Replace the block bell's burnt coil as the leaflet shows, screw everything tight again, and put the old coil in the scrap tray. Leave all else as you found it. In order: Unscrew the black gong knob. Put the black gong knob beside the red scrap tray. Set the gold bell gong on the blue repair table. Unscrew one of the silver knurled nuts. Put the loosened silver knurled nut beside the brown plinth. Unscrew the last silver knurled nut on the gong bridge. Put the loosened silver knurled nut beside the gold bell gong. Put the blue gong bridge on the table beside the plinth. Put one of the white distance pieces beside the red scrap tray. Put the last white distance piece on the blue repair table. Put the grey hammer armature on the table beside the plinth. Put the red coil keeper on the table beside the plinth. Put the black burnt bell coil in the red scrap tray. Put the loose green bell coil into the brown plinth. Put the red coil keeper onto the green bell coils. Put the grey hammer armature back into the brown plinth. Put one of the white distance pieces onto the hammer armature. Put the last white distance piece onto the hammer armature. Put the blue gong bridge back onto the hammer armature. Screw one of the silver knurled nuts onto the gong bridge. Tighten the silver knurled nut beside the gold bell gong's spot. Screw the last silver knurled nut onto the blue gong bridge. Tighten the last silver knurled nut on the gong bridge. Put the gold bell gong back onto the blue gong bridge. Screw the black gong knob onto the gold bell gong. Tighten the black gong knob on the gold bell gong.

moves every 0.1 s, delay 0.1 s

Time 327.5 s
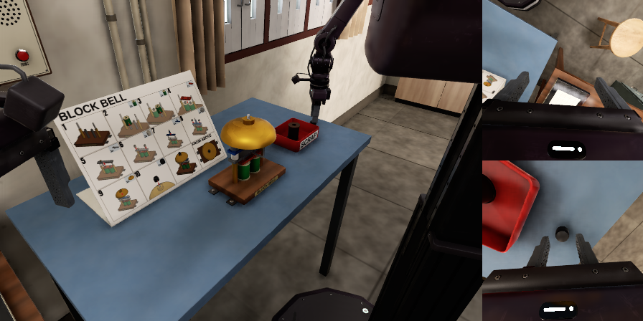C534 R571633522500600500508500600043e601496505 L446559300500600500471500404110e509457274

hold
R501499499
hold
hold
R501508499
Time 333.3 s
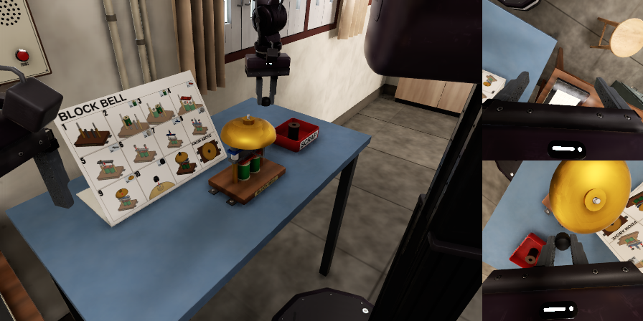C534 R515585448500600500402500482024e562494503 L446559300500600500471500404110e509457273

R478484468500476500500e458472477
R484495476499479500500e470486480
R491508487499485500500
R498516496499492500500
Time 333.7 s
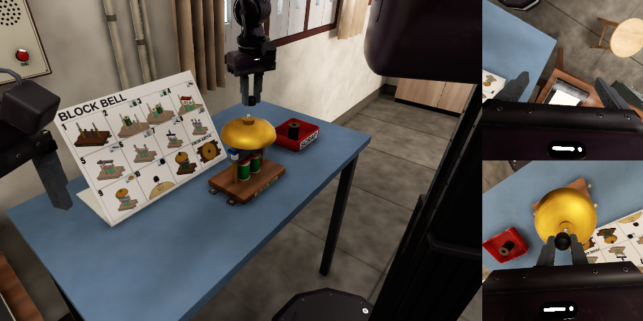C534 R506580435500600500413500450024e543483493 L446559300500600500471500404110e509456273

R501512501
R501503501500499501500
hold
hold
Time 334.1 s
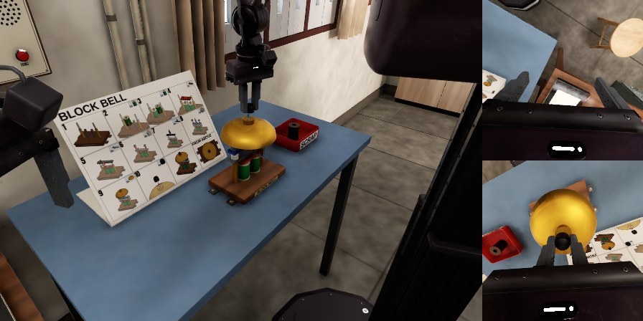C534 R506584435500600500416500446024e540485492 L446559300500600500471500404110e509456273

R501500500
R500502501
R500503501
R500503501
